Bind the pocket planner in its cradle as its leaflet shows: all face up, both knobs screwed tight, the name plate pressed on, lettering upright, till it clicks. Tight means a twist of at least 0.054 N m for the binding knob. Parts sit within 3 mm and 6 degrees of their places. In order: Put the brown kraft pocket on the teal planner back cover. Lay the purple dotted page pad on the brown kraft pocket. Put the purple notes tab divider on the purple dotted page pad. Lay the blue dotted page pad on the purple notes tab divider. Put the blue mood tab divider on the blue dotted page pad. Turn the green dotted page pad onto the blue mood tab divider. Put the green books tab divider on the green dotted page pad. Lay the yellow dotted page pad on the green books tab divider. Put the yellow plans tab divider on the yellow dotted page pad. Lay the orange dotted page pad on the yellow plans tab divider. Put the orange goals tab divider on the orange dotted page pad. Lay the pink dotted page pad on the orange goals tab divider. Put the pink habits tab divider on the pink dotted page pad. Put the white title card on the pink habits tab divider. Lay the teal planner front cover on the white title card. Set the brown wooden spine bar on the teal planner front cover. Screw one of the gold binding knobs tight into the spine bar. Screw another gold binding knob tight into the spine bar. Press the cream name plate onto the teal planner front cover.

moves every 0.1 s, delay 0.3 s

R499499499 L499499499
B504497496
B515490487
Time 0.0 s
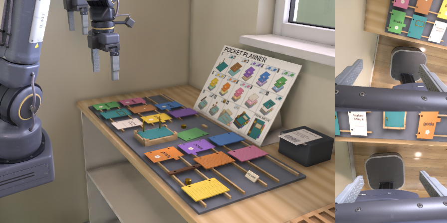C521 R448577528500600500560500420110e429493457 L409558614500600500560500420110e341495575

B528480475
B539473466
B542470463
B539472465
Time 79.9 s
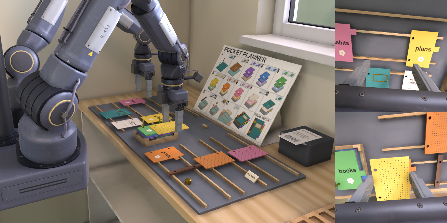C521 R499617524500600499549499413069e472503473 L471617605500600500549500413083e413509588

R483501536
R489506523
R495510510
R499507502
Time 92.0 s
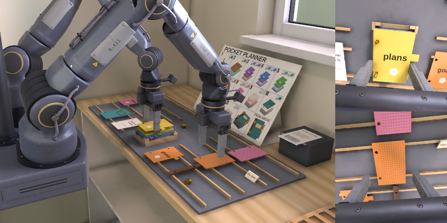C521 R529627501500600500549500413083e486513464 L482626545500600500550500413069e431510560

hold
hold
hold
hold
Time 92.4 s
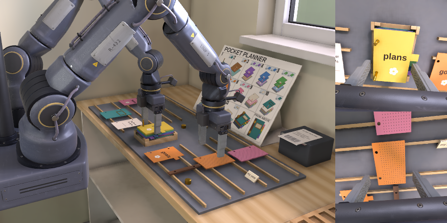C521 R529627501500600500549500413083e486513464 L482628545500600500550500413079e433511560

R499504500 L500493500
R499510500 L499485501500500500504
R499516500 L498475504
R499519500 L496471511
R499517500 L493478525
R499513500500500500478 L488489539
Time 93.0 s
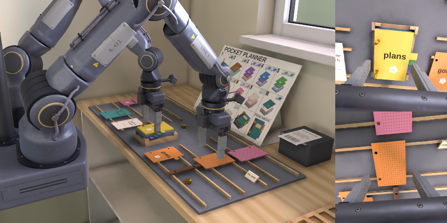C521 R529629501500600500549500413083e487514465 L482626545500600500550500413079e431509560

R500506501 L485497549
L484498553
R499499500 L484499555e482502530
L484500555e483503529
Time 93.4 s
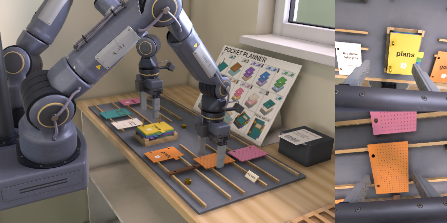C521 R529636501500600500549500413083e490518467 L480617555500600500550500413083e423505566

L484501555500500500500e485504525
L484502556
L483505556
L484507555
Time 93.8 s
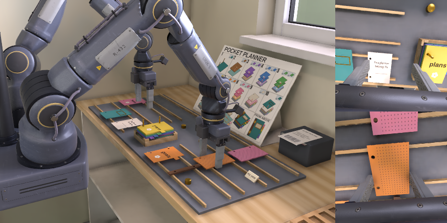C521 R529636501500600500549500413069e490519467 L473617577500600500550500413083e416505578

L484508556
L484510554
L484511554
L484511554
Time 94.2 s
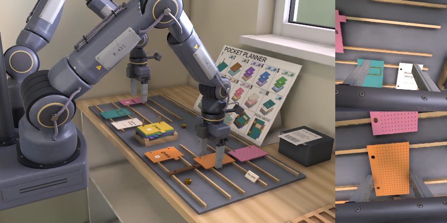C521 R529636501500600500549500413069e490518467 L468619597500600500550500413083e410508587

R499493500 L485510551
R499485500 L487509546
R497472502 L490506534
R492464506 L494503520
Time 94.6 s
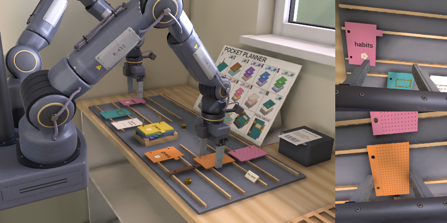C521 R529636502500600500549500413069e490518467 L461623623499600499550500413083e408513596

R483462515 L497501509
R473468524
R466479532 L499499500500501500500
R462490535
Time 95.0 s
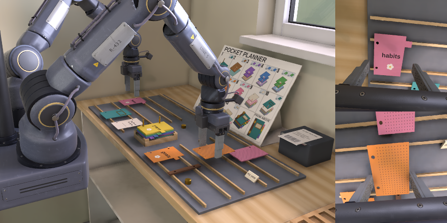C521 R528626503500600500549500413069e485513465 L457626638500600499550500413083e407519602

R461497536
R460500537
R460500537
R459500537
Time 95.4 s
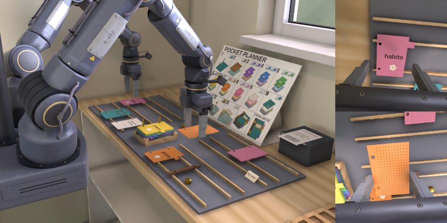C521 R515617515500600499549499413069e478507469 L456627639500600499549500413083e407519603

R459499537
R461499536
R467500531
R472502525
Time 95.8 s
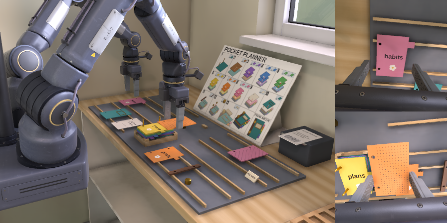C521 R499617531500600499549499413069e472506479 L456627639500600499549500413083e407519603

R483507514
R492509506
R498507501
hold
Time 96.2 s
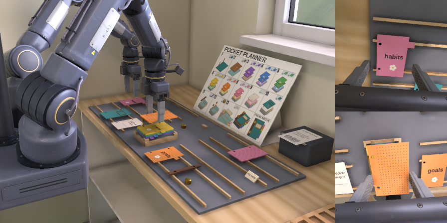C521 R486618543500600499549499413069e467506489 L456627639500600499549500413083e407519602

hold
hold
hold
hold
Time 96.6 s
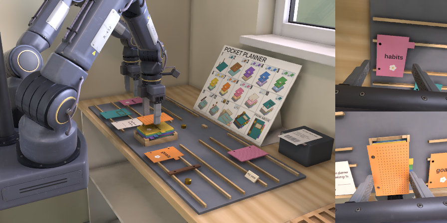C521 R482621546500600499549500413069e467508491 L456627639500600499549500413083e407519602

R500499498 L500499498
hold
L500499498
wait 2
R500500499
R500502499
R500503499
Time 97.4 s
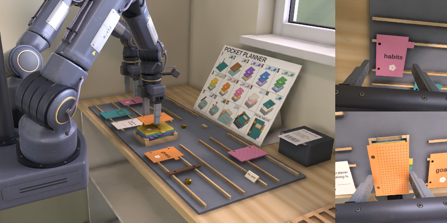C521 R483621546500600499549500413069e467507491 L456627638500600499549500413083e407519602

R500504499
R500504499
R500504499
R500504499501499500500
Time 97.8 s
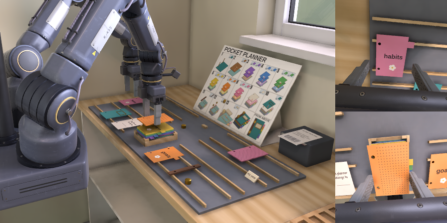C521 R483621546500600499549500413069e467508492 L456627638500600499549500413083e407519602

R500505498
R499505498
R499505499
R499505499
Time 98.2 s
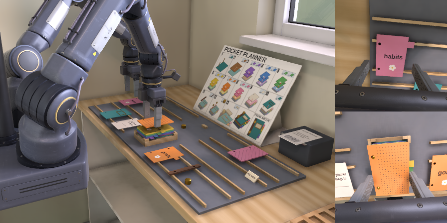C521 R483624546500600500550500414069e468509493 L456627638500600499549500413083e407519602

R500505499
R500505499500500500514
R500505499500500500510
R500503499
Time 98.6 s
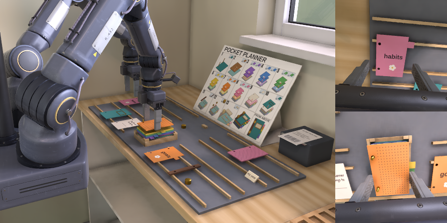C521 R483626546500600500550500414069e468510494 L456627638500600499549500413083e407519602

hold
R499500499
hold
hold
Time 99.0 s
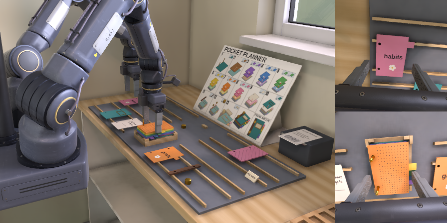C521 R483628546499600500550500414079e469511495 L456627638500600499549500413083e407519602

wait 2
R500492499
R500485498500500500504
R501476494
R503473487
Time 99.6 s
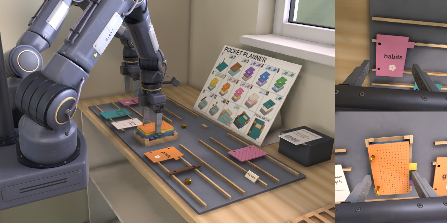C521 R483628546500600500550500414079e469511495 L456627638500600499549500413083e407519602

R508479474500501500500
R513490461
R516502450
R517509447
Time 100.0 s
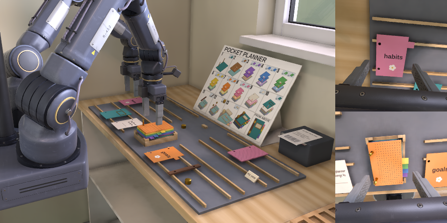C521 R484618543500600500550500414083e467506489 L456627638500600499549500413083e407519602

R515516452
R513520460
R509519470
R506512482
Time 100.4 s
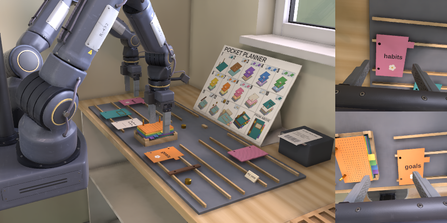C521 R490620523500600500550500413083e469503476 L456627638500600499549500413083e407519602

R502506491
hold
hold
hold
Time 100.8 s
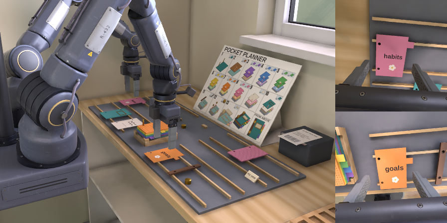C521 R494627512499600500550500413083e472504472 L456627638500600499549500413083e407519602

hold
hold
hold
R499499500
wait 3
R500505499
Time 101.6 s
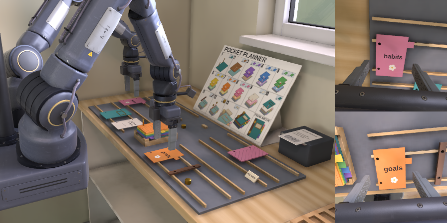C521 R494627512500600500550500413083e473504472 L456627638500600499549500413083e407519602

R499511499
R499517499 L500499499
R499519498
R499518498
R499514499
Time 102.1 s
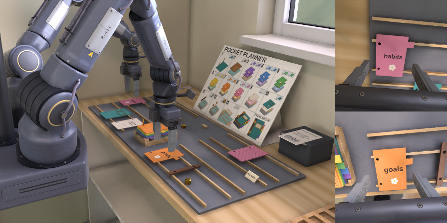C521 R494629512500600500550500413083e474505474 L456627638500600499549500413083e407519602

R499507500
R500502499
R500499499
R500499499500501500478
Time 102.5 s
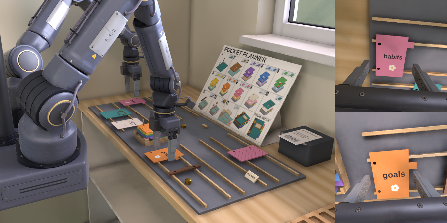C521 R494636512499600500550500413083e477509478 L457627638500600499549500413083e407519602

hold
hold
hold
hold
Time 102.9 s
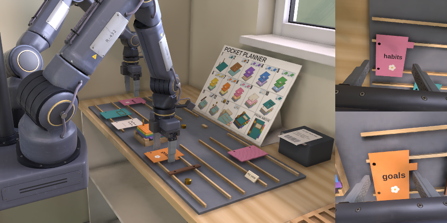C521 R494637512499600500549500413083e477509479 L457627638500600499549500413083e407519602

hold
hold
hold
hold
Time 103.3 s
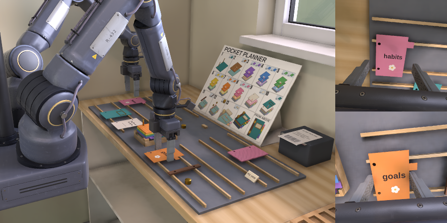C521 R494637512499600500549500413069e477509479 L457627638500600499549500413083e407519602

hold
R499499499
R499494499
R499487500
R499476502
R498467506
R496463517
R493467528e489492497
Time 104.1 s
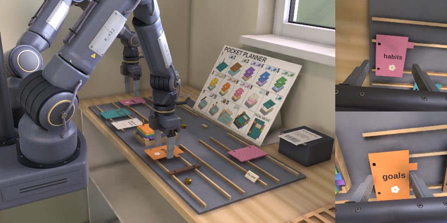C521 R494634512500600500549500413069e476508477 L457627638500600499549500413083e407519602

R490477538
R489488544
R488496547500499500500
R489499546
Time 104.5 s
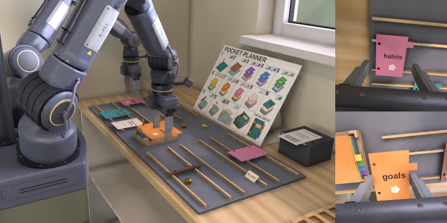C521 R492620521500600500549500413069e470502473 L456627638500600499549500413083e407519602

R490501540
R492503531
R495506518
R498509507
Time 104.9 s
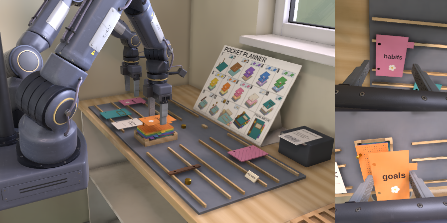C521 R487618540500600499549499413069e469505484 L457627638500600499549500413083e407519602

hold
R499502499
hold
hold
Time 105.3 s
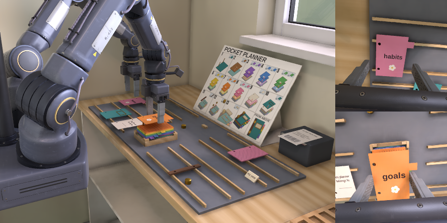C521 R485621547499600499549500413069e469509492 L456627638500600499549500413083e407519602

R500500499
R501501499
R501503499
R500504499
R500504499
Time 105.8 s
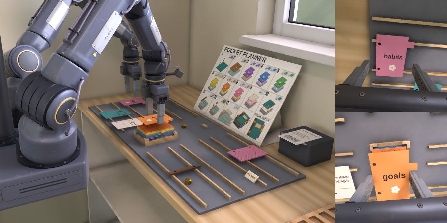C521 R485621547500600500549500413069e469509492 L456627638500600499549500413083e407519602

R499504499
R499504499
R499505499
R500505499
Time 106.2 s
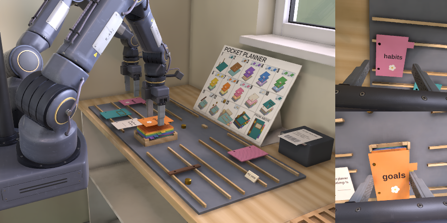C521 R486623547500600500549500413069e469510493 L456627638500600499549500413083e407519602

R500506499
R500506499500501500500
R500507498500501500500
R500499499500500500500
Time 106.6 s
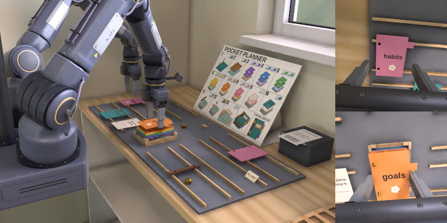C521 R485625547500600500550500413069e470511494 L456627638500600499549500413083e407519602

hold
hold
hold
hold
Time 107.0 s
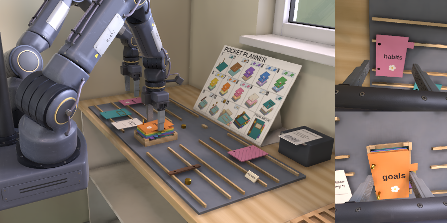C521 R486627547500600500549500413069e470512495 L457627638500600499549500413083e407519602

R500499499500500500490
R500499498
R499499498499501502500
R499499498498501505500
R499499498497500506500
R500500498497500506500
R499502498
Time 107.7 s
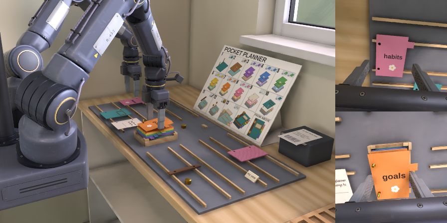C521 R486625547499600499549500413069e470511494 L456627638500600499549500413083e407519602

R500504499500500501514
R499504499500500500510
R500504499
hold
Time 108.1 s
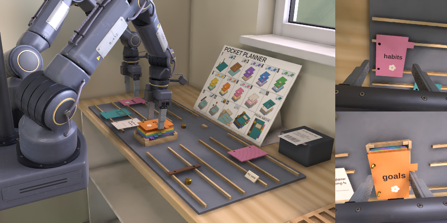C521 R486626547492600496549500413069e473514494 L456627638500600499549500413083e407519602

hold
hold
hold
hold
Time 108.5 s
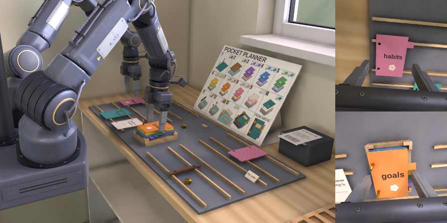C521 R486627547491600496549500413079e474515495 L456627638500600499549500413083e407519602

hold
R500493499501500498500
R501486499502500497504
R505477497503500495500
R512474495503500493500
R523480490502500495500
R535489485
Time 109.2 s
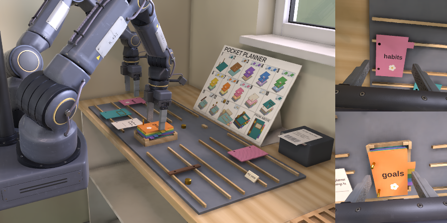C521 R486626547493600496549500413079e472513494 L457627638500600499549500413083e407519602

R545496479
R548499478
R550500477
R550501478
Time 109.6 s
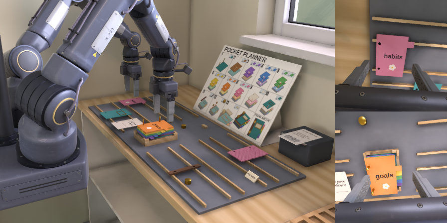C521 R495617544500600500549500413083e472509488 L456627638500600499549500413083e407519602

R550503477
R549505478
R550508477
R550509478
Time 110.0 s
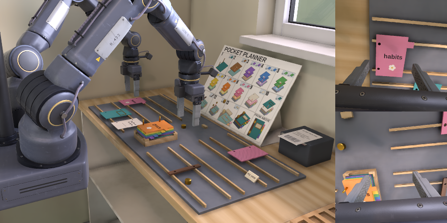C521 R515617535499600500549500413083e480513482 L457627638500600499549500413083e407519602

R549511478500499499500
R549511478
R545511480
R541510481
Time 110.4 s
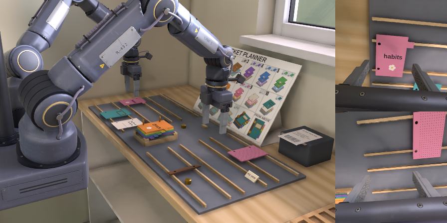C521 R536620526499600499549500413083e489520479 L457627638500600499549500413083e407519602

R528507487
R517504492
R508501497
R502500499
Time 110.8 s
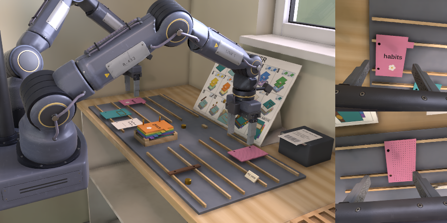C521 R555625518500600499549500413083e497532477 L457627638500600499549500413083e407519602

hold
hold
R498504498
R498510497
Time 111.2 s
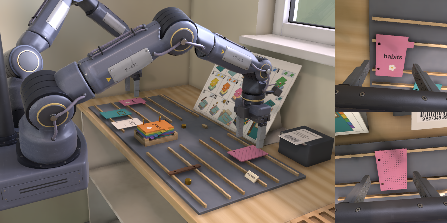C521 R560626516500600499550500413083e499536477 L457627638500600499549500413083e407519602

R498517496
R499519496501501500500
R498518497
R499513499500500500500
R499507500
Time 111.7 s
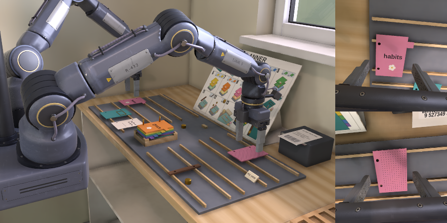C521 R560630515500600499549499413083e500537477 L457627638500600499549500413083e407519602

hold
hold
R499499499500500500478
hold
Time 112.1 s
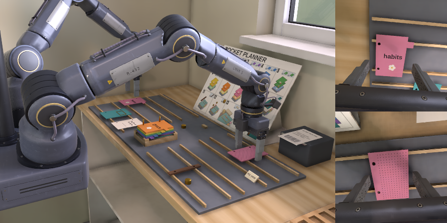C521 R559636515500600500549500413083e501540478 L457627638500600499549500413083e407519602

hold
hold
hold
hold
hold
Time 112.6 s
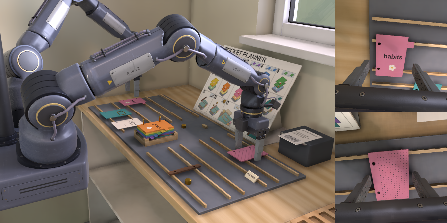C521 R559636514500600500549500413072e501540478 L457627638500600499549500413083e407519602

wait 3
R499498500
R499493500
R499484500
R495470501
R488460504
R475461510
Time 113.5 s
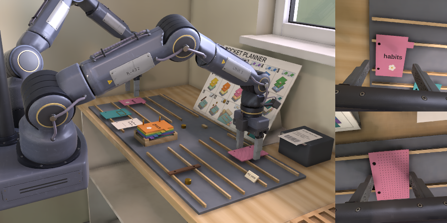C521 R559636515500600500549500413069e501539477 L457627638500600499549500413083e407519602

R462469516
R453482519
R450492521
R447498522
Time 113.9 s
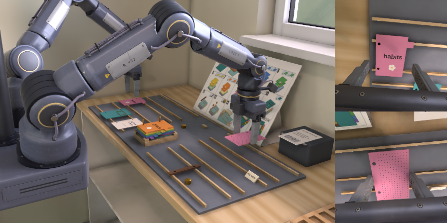C521 R555622517500600500549500413069e496529476 L457627638500600499549500413083e407519602

R447499522
R446499523e483485507
R447499522
R446500523
